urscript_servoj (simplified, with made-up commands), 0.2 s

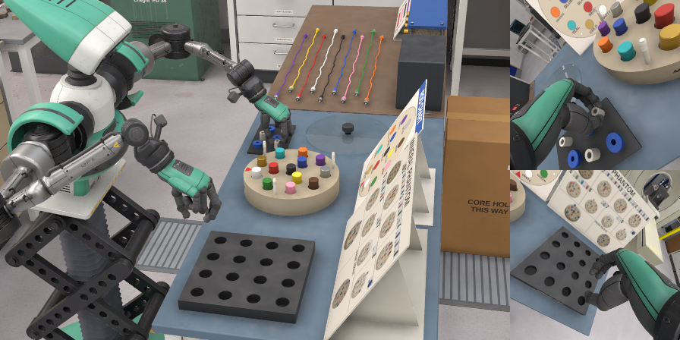R joints 103 92 -70 126 84 -80 33, 433 -342 181, 0 0 -100, 100 1 0, 31, tips 15 24 124, 23 70 125, 6 70 125, -10 40 66, -22 39 59. L joints 82 79 -77 124 63 -60 41, 488 258 25, 0 0 -100, -98 18 0, 9, tips 16 -36 124, 24 -60 125, 6 -61 125, -10 -40 63, -21 -39 57. Torso joints 231. Base. Camera 849 -1539 1039, -20 83 -52, 98 20 -5
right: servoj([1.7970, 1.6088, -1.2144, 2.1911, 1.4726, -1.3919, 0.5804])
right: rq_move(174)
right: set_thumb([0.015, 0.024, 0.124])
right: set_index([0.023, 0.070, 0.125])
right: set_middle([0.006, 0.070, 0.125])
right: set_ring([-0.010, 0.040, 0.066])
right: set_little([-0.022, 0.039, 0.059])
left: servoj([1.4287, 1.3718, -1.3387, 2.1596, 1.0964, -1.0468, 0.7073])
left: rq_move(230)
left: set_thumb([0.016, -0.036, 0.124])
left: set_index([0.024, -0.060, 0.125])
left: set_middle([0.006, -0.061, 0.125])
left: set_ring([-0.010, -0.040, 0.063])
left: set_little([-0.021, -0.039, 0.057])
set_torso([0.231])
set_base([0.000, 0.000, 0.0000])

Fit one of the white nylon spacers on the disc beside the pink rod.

right: servoj([1.7972, 1.6097, -1.2143, 2.1916, 1.4730, -1.3916, 0.5802])
right: rq_move(175)
right: set_index([0.023, 0.069, 0.125])
left: servoj([1.4652, 1.3752, -1.3005, 2.1666, 1.1540, -1.1003, 0.6852])
left: rq_move(255)
left: set_thumb([0.016, -0.045, 0.121])
left: set_index([0.023, -0.054, 0.123])
left: set_middle([0.006, -0.055, 0.122])
left: set_ring([-0.010, -0.040, 0.060])
left: set_little([-0.020, -0.039, 0.055])
set_base([0.000, 0.000, 0.0001])
